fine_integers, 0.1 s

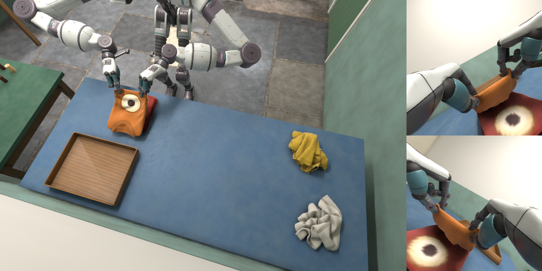R 642 -80 142, 63 22 -75, 71 24 67, 0, tips 22 48 152, 33 67 155, 9 56 78. L 639 67 140, 63 -25 -74, -71 21 -67, 0, tips 22 -47 153, 25 -69 156, 9 -56 79. Base. Camera 1202 516 1053, -39 -9 -92, -19 98 -2
64186,-7985,14200,15085,21248,8133,0,2156,4764,15197,3289,6726,15490,882,5576,7835,63850,6691,14037,-15480,21100,-8563,0,2208,-4719,15318,2512,-6896,15571,883,-5607,7852,0,0,0

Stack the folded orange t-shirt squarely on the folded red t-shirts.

62767,-7911,12694,14640,20790,8468,37,2399,6843,14414,2842,4573,14479,882,5586,7895,62472,6657,12637,-14972,20617,-8981,0,2388,-7246,14284,2932,-4191,14392,886,-5529,7913,-3,8,0
